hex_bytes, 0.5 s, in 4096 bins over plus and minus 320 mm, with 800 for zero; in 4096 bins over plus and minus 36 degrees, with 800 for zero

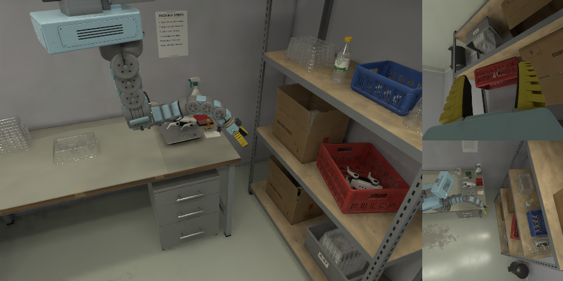R 188 863 1287, 66 75 -7, 10 0 99, 80. Base. Camera 1043, 0 56 83, 100 0 0

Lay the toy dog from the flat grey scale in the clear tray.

928A856FC740828729210800800800
